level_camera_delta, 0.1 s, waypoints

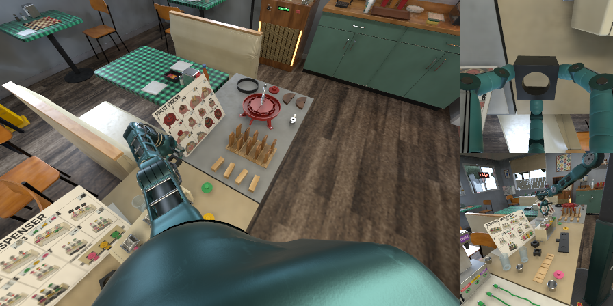R -278 710 456, 0 100 0, -89 0 -46, 54, tips 0 -38 152, 33 19 152, -26 15 151. Base. Head -25 55. Camera 849, 0 82 57, 100 0 0

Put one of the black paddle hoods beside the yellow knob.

R500470500500498500485t500512497i486489495m507496497 E499500
